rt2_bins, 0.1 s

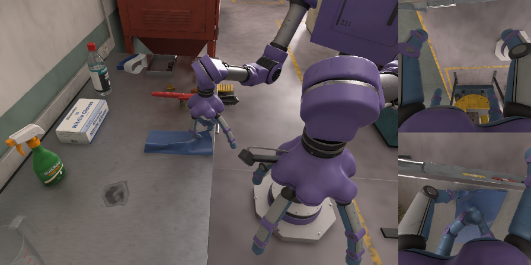R 579 -275 27, 0 0 -100, 100 8 0, 44, tips 0 -32 179, 140 0 160, 0 32 179, 26 0 113. L 787 200 252, -2 8 -100, -13 -99 -8, 195, tips 0 110 179, 110 0 179, 0 -110 179, -110 0 179. Camera 1112 256 702, -51 -54 -67, -73 68 1

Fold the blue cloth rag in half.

0 131 126 135 128 128 128 197 128 128 128 128 128 128 128 128 128 128 128 128 128 128 128 128 128 128 0 128 128 128 128 128 128 128 128 128 128 128 128
